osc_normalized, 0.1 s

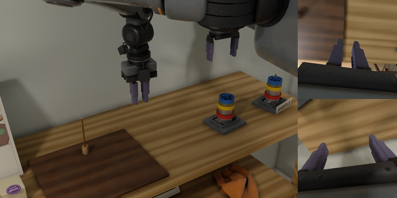R 618 -170 990, 0 0 -100, 0 100 0, 94. L 445 239 985, 0 0 -100, -1 -100 0, 24. Base. Camera -509 631 1549, 80 -35 -48, -41 -91 -1

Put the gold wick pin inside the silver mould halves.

[0.000, 0.000, 0.000, 0.000, 0.000, 0.000, -1.00, 0.008, 0.151, 0.008, 0.000, 0.000, 0.000, 0.50, 0.000, 0.000, 0.000]
